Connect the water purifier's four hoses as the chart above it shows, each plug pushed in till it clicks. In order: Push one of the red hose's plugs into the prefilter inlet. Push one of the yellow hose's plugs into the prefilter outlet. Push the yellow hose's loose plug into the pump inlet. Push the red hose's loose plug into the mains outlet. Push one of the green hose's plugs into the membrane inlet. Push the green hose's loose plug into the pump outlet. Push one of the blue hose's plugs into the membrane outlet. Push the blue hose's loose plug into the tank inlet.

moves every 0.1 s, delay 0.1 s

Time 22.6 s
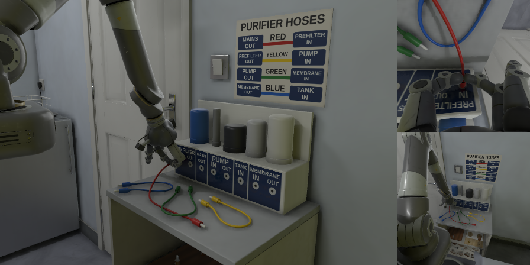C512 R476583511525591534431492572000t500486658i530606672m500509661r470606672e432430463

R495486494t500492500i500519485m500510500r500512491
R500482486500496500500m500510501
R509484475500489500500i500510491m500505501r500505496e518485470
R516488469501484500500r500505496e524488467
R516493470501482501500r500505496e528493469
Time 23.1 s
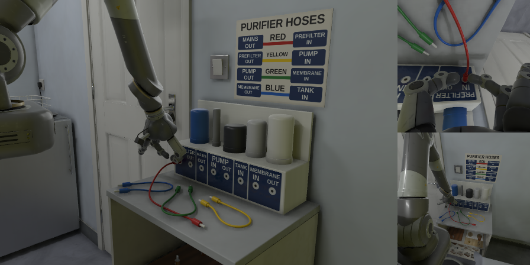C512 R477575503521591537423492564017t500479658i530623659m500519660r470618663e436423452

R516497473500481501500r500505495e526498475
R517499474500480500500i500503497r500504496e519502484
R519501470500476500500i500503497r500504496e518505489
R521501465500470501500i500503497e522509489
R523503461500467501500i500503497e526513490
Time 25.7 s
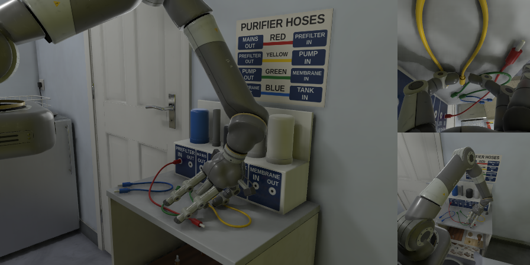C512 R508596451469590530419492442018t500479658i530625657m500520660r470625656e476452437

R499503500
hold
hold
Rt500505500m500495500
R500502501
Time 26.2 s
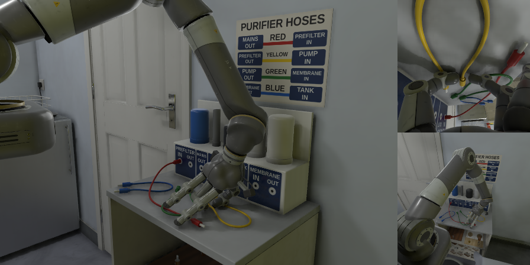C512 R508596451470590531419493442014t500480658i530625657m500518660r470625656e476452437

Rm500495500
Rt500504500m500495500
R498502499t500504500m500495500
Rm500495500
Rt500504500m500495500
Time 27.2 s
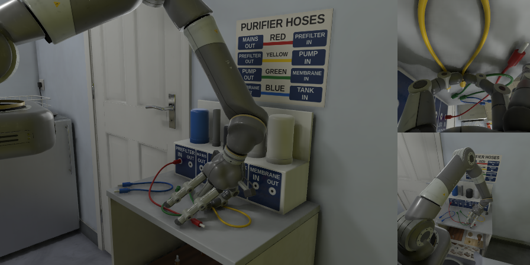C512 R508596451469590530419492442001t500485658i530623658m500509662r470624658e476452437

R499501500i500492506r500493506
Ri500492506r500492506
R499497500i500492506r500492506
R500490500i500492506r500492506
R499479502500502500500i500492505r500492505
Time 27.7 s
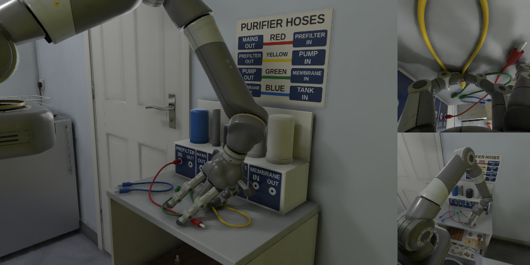C512 R508594451469590530419492442000t500485658i530613666m500509662r470612667e475451437

R495466506500505500500i500492505r500492505
R488465514500513501500i500492505r500493505
R479475525500523501500i500492505r500492504
R474487530500529500500i500492505r500496502
R476493529500531500500i500494503r500500499
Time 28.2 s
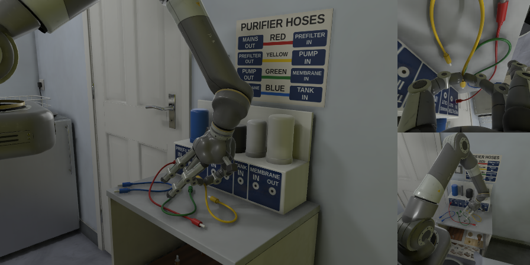C512 R500580461480590539405492471000t500485658i530601674m500509662r470600674e463434437

R478495527500532500500r500498501
R480496527501531500500
R480497527501529500500i500498501r500495502
R482497525500527500500
R483498523500524500500e486490502
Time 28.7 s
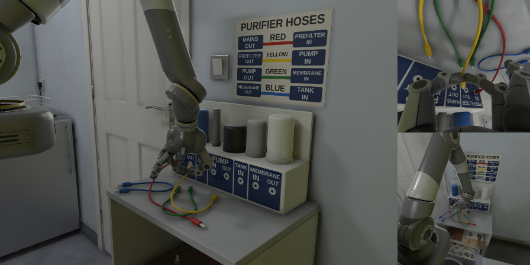C512 R489578477505590543405491529000t500485658i530596676m500509662r470597675e452425439

R483500523500522500500i500498500r500498501e483494512
R484501523500521500500e477497524
R485502524500520499500
R487504527500519499500
R489507527500518500500
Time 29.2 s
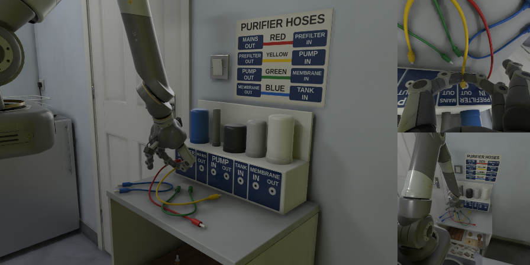C512 R480579492523590537426491567000t500485658i530594676m500509662r470595676e440424451

R497507521500512499500
R505505512500504499500
R506503505
hold
hold
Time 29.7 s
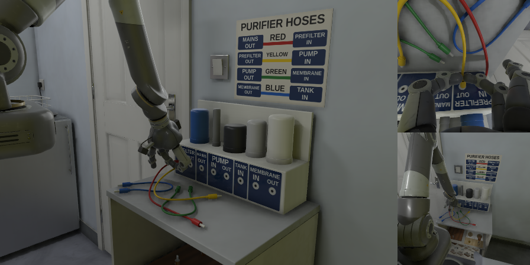C512 R481581497526590535431492572000t500485658i530594676m500509662r470595676e436427458

hold
hold
hold
hold
hold
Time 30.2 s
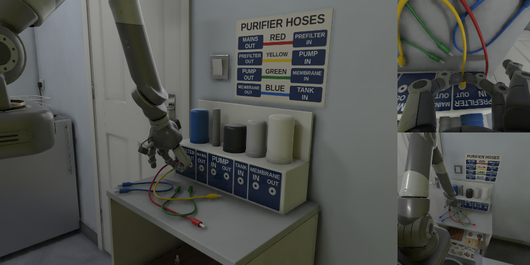C512 R481581497526590535431492572000t500485658i530594676m500509662r470595676e436427458

R501501501498502502500
R501502502496505505500
R501502503495506506500
R502501503495505505500
R503501503497503503500
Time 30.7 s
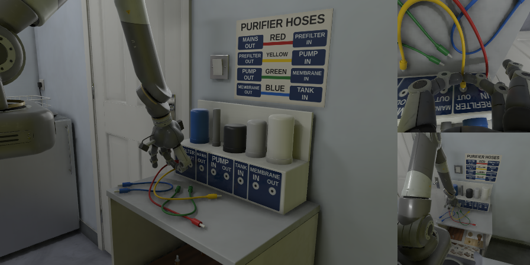C512 R482582498522594527437492578000t500485658i530594676m500509662r470595676e442427453

R503502502
R502502502
R502502502
R502501502
R503500504
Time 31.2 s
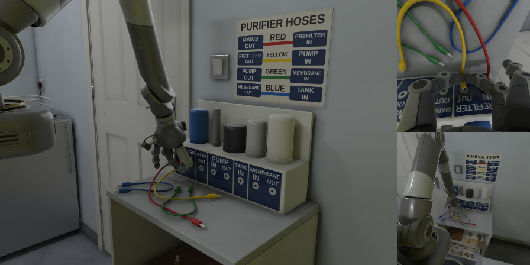C512 R483583499521594526438492578000t500486658i530594676m500508661r470595676e445428452

R503500505
R504499504
R504499504
hold
hold
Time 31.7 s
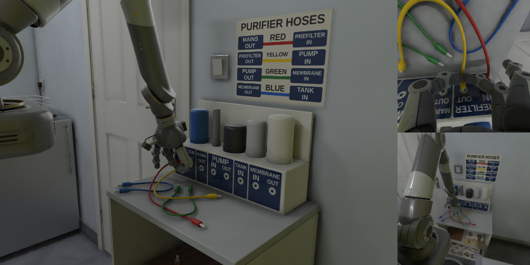C512 R483584499521594526438492578000t500486658i530594676m500508661r470595676e445429452

hold
R500497500
R497496496
R494496494
R493496493t500505498m500491495r500499500
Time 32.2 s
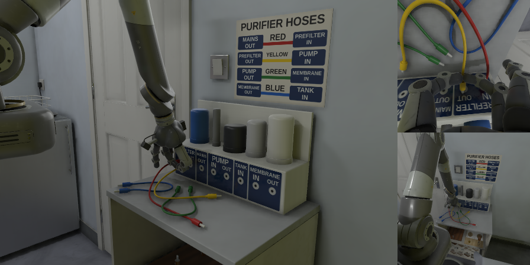C512 R482582498521594526438492578000t500486658i530594676m500508661r470595676e443427452

R497497497t500504498i500501500m500494496r500500499
Ri500503499r500502499
Ri500504499r500504498
R500500500i500504499r500504498
hold
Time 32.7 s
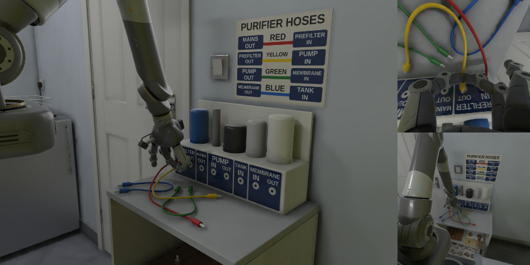C512 R481582497521594526438492578000t500486658i530599675m500508661r470597675e443426452

Ri500501499r500503499
Ri500501499
hold
R500501500
R499505500502496503500
R498509499504492505500
R501507499504494504500i500499500m500492496r500499500
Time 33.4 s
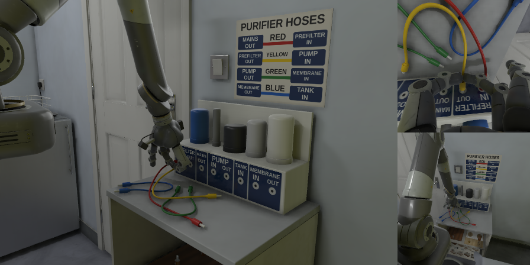C512 R480584497516594529434488574000t500486658i530600674m500508661r470600674e450428447

R501503501t500505497i500497501m500491495r500497501
Rt500505498i500496502m500492496r500496502
Rt500504498i500498501m500494496r500498501
Ri500501500r500501500
hold
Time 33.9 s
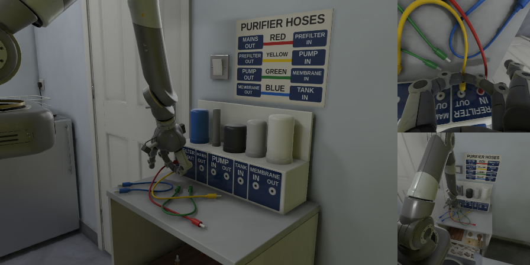C512 R481585497514594531433485573000t500486658i530597675m500508661r470597675e453429445

Ri500502499r500502499
Ri500501499
Rr500501499
R502501502500498500500
R505503503500496499500i500501500
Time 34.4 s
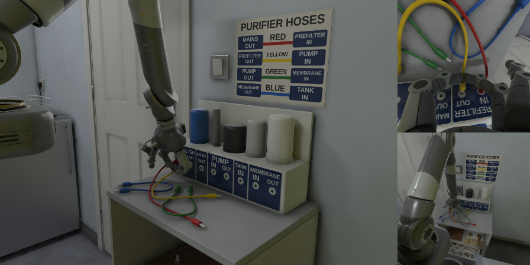C512 R481585498513594532432485572000t500486658i530599674m500508661r470599674e454430444

R505503503
R503502503
R503501503
R503501503
R503501503
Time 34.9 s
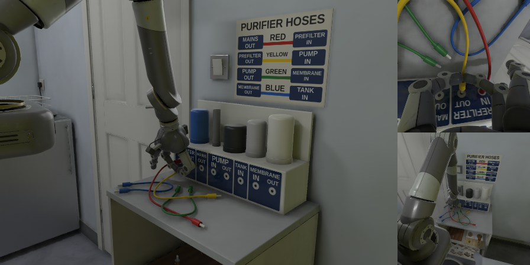C512 R483586499513594532430486570000t500486658i530600674m500508661r470600674e456432444

R502500502
R501495501
R501490500i500499500m500492496r500499501
R501491501t500505497i500497501m500491495r500498501
R502496502t500506497i500497501m500490495r500497502
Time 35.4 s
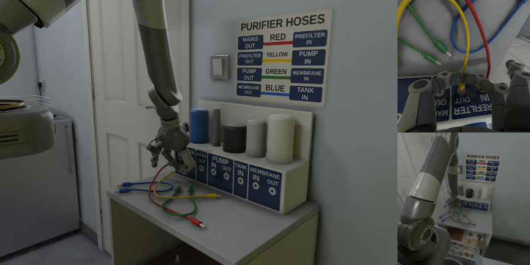C512 R483583500514594532430486570000t500486658i530599674m500508661r470599674e456430442

R502499502i500497502m500489494r500496502
R502499502t500507496m500488493
Ri500498501
hold
hold
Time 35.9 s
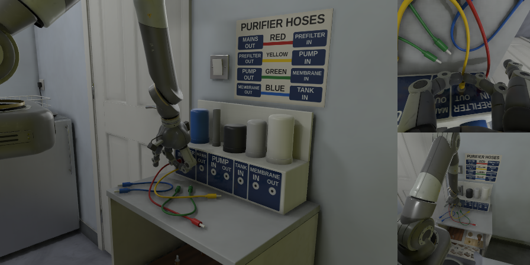C512 R484583500513594532430486570000t500486658i530595676m500508661r470596676e457430441

hold
R502499501501498498500
R503499501503497497500
R501500501504498496500e481497520
R500500501505499495500
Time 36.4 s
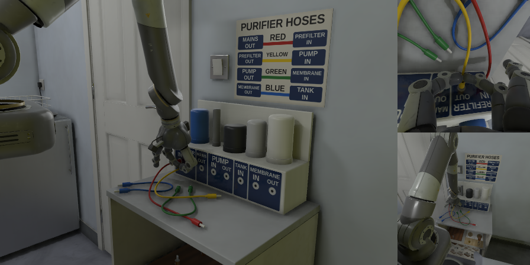C512 R485583500516592536428486568000t500486658i530595676m500508661r470596676e453430445

R501499502505500495500
R503498503
R505498505
R507499507
R509499509
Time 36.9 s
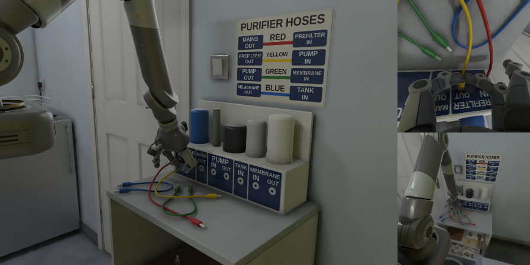C512 R485583501520590539427486567000t500486658i530595676m500508661r470596676e448430451

R511499510
R510499509
hold
R506498507
R503498503
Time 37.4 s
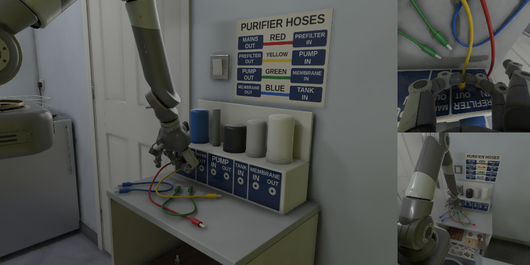C512 R486583502519590539428486568000t500486658i530595676m500508661r470596676e449430451

R501498501
R500499499
R500499499
hold
hold
R500499499
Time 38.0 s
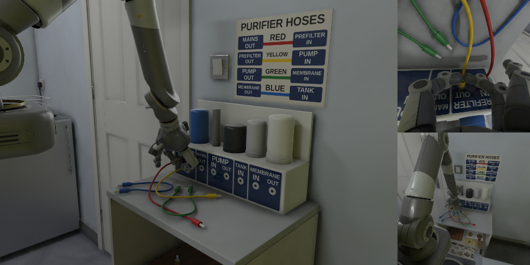C512 R486583501520590539427486567000t500486658i530595676m500508661r470596676e448430451

R499497498t500503497i500509496m500494495r500508496
R498489495t500497499i500520489m500505498r500517491
R495480490t500493500i500522486m500511499r500527483
R485469478t500493500i500520486m500512500r500522484
R477464470499502500500i500513490m500508501r500511491
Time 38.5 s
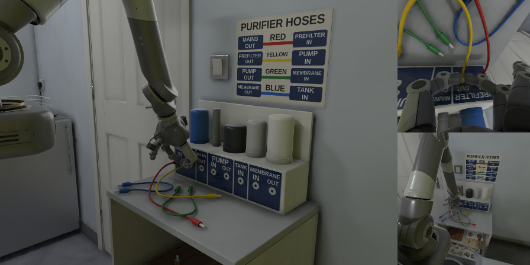C512 R483575496520590540427486567012t500481658i530617663m500516660r470620661e444422444

R480468469498510502500r500505496
R487477472497520504500r500503497
R495486478495528506500i500501499r500505496
R498492483495533507500
R500495484496535508500
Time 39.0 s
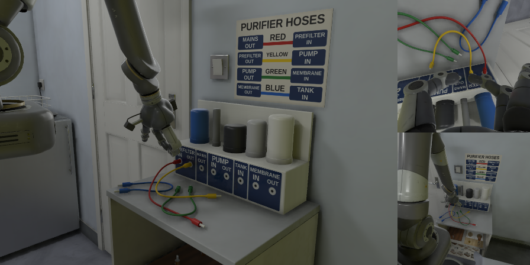C512 R477563482526593525461486591017t500478658i530624657m500519660r470624657e430411435

R502497485497535508500
R504498487498534508500
R505500488499533508500
R507501488500534508500
R508501489501534508500
